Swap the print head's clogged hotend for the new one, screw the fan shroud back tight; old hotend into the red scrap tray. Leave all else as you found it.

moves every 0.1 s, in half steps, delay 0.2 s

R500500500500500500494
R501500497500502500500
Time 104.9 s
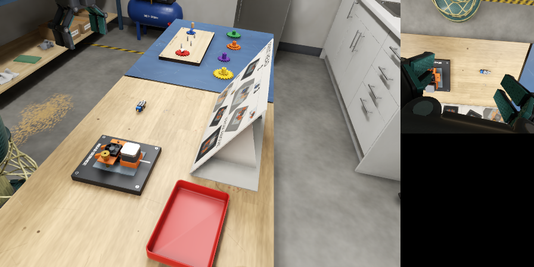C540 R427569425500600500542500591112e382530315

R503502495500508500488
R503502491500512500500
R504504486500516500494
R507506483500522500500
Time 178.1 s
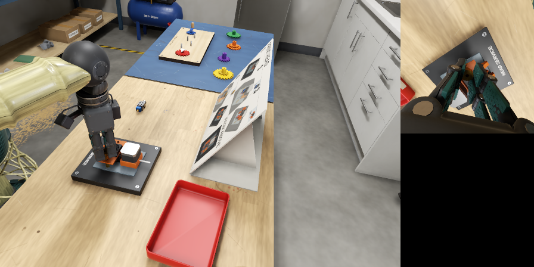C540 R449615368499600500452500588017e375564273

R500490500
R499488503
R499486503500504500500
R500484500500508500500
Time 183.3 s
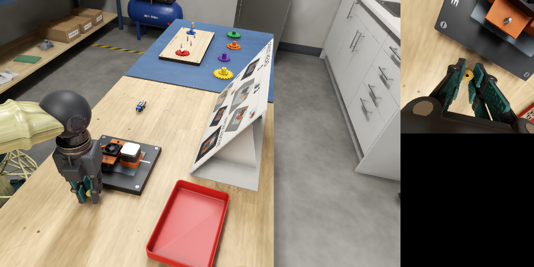C540 R444629346500600500600500501017e358552264

R501500502
R501502502
hold
R498502501
R498504501
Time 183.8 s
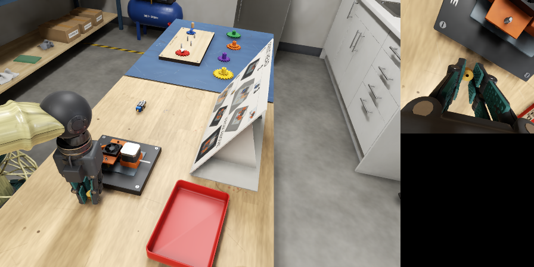C540 R444629346500600500600500501017e358552264

hold
R500502500
R501502502
hold
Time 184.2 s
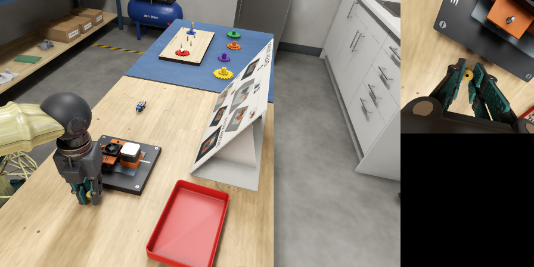C540 R444630346500600500600500501017e358552264

R500500500
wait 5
R501500502500500500514
R501500502500500500509
hold
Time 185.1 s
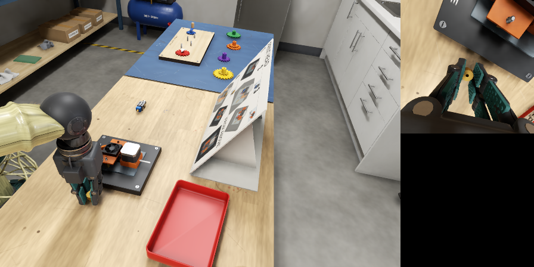C540 R444630346500600500600500501017e358552264

hold
R500500500500500500510
hold
hold
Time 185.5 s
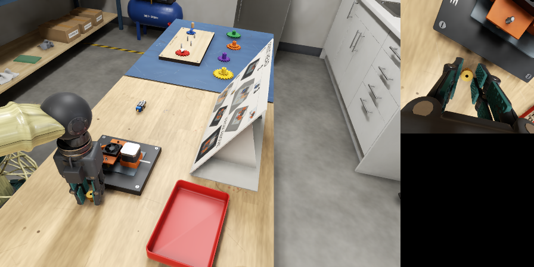C540 R444630346500600500600500501026e358552264

hold
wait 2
R500496500
R500492500
R501488502
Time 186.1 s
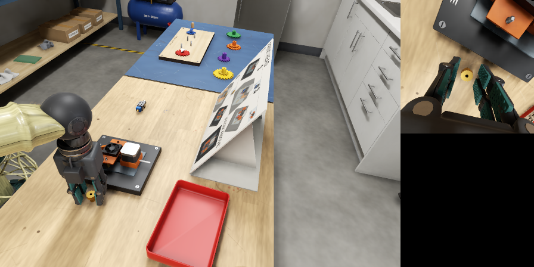C540 R444630346500600500600500501036e358552264

R501488502
R500486500
R500484500500502500513
R500482500500510500500
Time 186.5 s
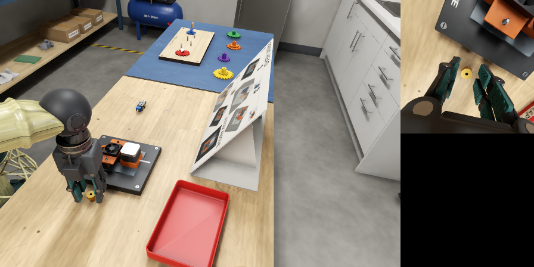C540 R444628346500600500600500501036e358552265

R500480500500518500500
R498476501500524500500
R499476503500530500500
R501474502498534501500
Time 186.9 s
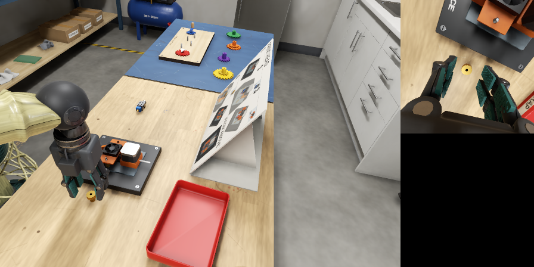C540 R444623346500600500600500491049e357549265

R501472504498536501500
R501470504500536500500
R500470506500536500500
R499472511500536500500
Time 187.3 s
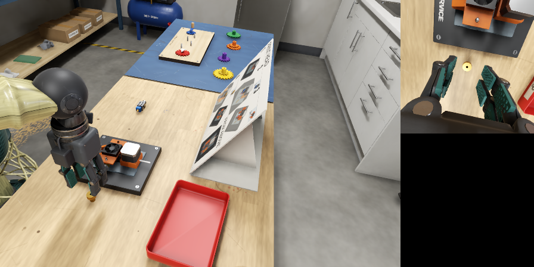C540 R444617347500600500594500465049e355544268

R503474514500536500500
R505478520500536500500
R505482521500536500500
R504484524500536500500
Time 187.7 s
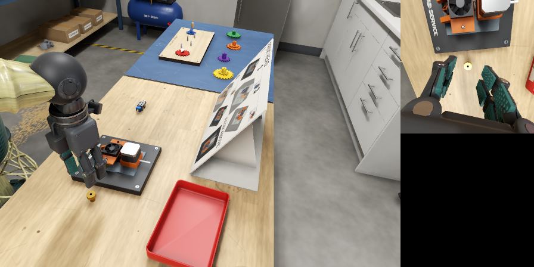C540 R445611349500600500580500441049e354538271

R505488526500536500500
R505492528500534500500
R506498530500534500500
R506500530500536500500
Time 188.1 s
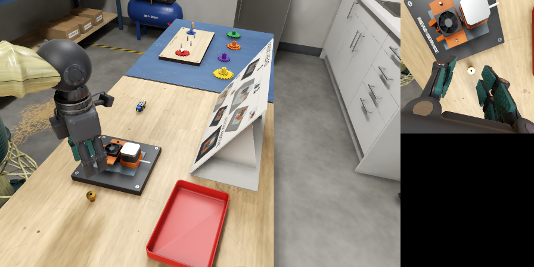C540 R446608354500600500561500421049e355532277

R506498530500536500500
R506496530499536498500
R506498530499536498500
R504500530500536500500
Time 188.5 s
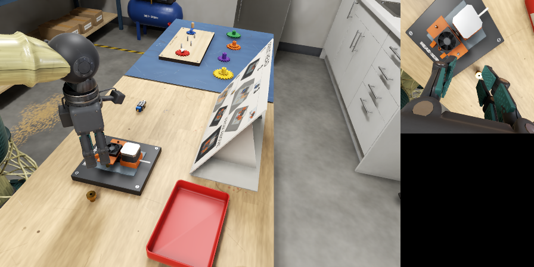C540 R447608361500600500537500407049e357528284

R505498528500536500500
R506498530500536500500
R506498530500536500500
R507498527500536500500
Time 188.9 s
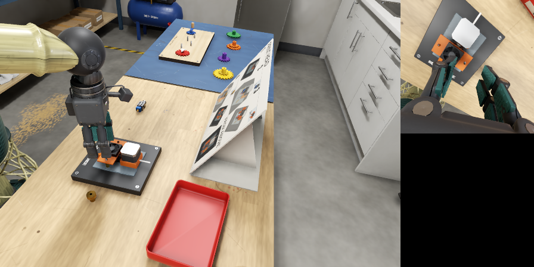C540 R449608367500600500510500400049e359523291

R506500525500534500500
R505504526500524500500
R504508524500514500500
R504512518
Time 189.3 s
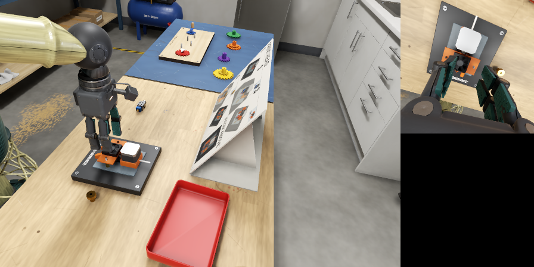C540 R450608373499600500483499401049e361519299

R502514512501502497500
R500516506
R499516503500500500500
R501514502
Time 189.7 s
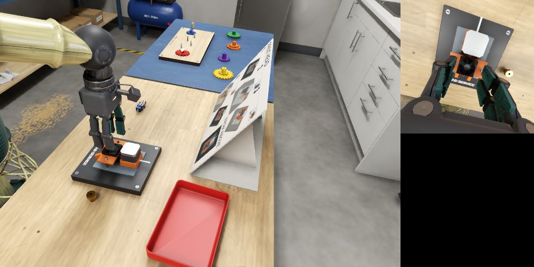C540 R451611377500600500479500402049e363518302

R501512502
R498510501
R500508500
R501504502
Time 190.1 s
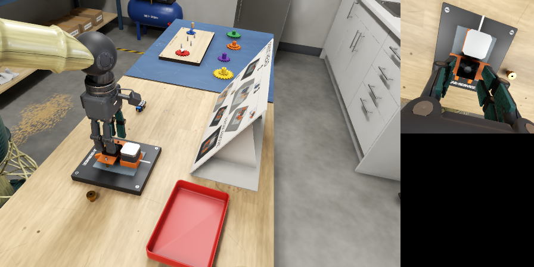C540 R451614377500600500479500402049e364519302

hold
hold
hold
hold
R500502500
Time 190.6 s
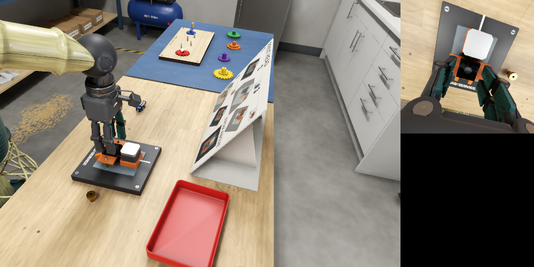C540 R451615377500600500479500402049e364520302

hold
R501506497
R499508498
R500510500
R500510500
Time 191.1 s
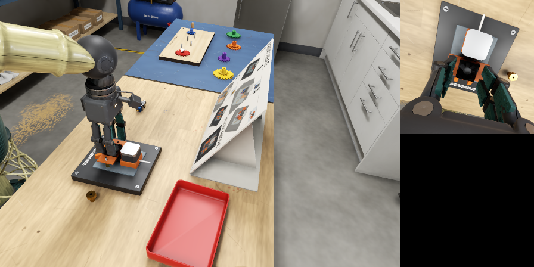C540 R451616377500600500479500402049e365520302

R500512500
R499512498
R499510498
R500508500
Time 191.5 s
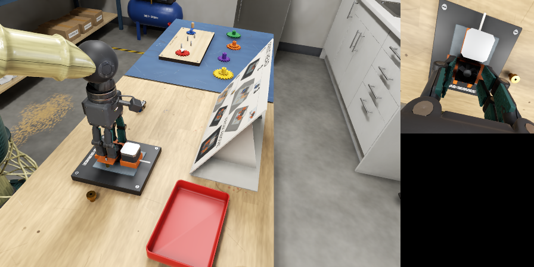C540 R451618377500600500479500402049e365521302

R501506502
R500506500
hold
R500500500
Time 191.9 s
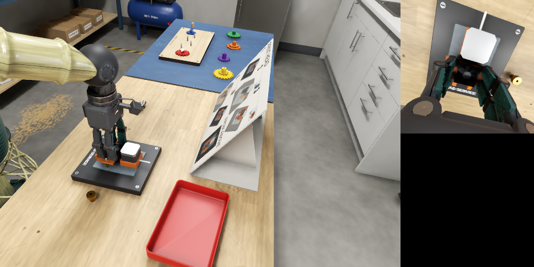C540 R451620377500600500479500402049e366521302

hold
hold
R500500500500500500494
hold
hold
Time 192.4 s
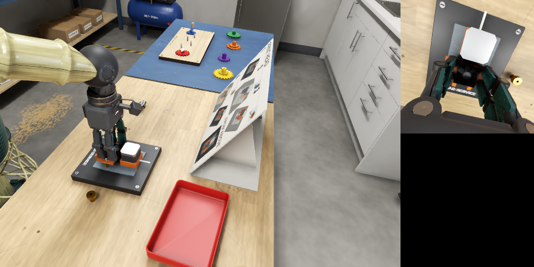C540 R451620377500600500479500402049e366521302

hold
R500500500500500500495
hold
R500500500500500500497
R500500500500500500492
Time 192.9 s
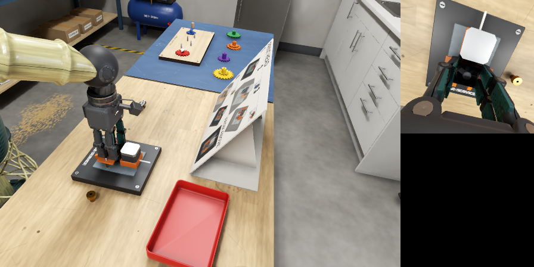C540 R451620377500600500479500402040e366521302

hold
hold
hold
R500500500500500500504
hold
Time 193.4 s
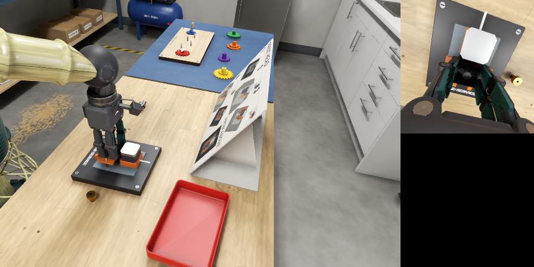C540 R451620377500600500479500402039e366521302

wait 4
R500496500
R500494500
R498492501
R498492501
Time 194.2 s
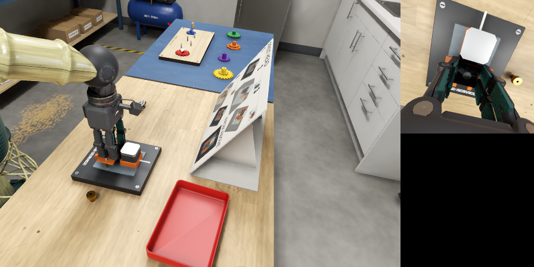C540 R451620377500600500479500402039e366521302

R501490502
R501488502
R500490500
R500492500
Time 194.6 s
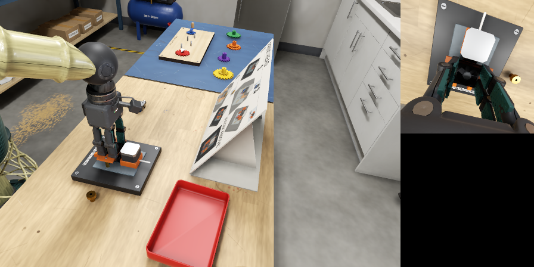C540 R451618377500600500479500402039e365521302

R500494500
R500496500
hold
hold
